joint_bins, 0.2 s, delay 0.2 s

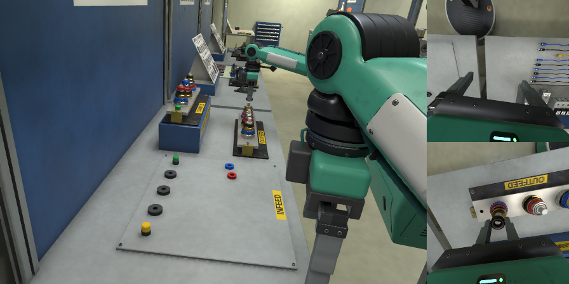R joints 82 77 -71 66 84 -99 -22, 530 -735 145, -1 0 -100, -16 99 0, 30. L joints 120 86 -82 133 -60 115 -126, 320 387 293, 0 -1 -100, 0 100 -1, 110. Torso joints 608. Camera 380 703 537, 19 -90 -40, -97 -24 7

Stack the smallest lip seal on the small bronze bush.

128 128 128 129 128 128 129 0 128 128 128 128 128 128 128 255 128
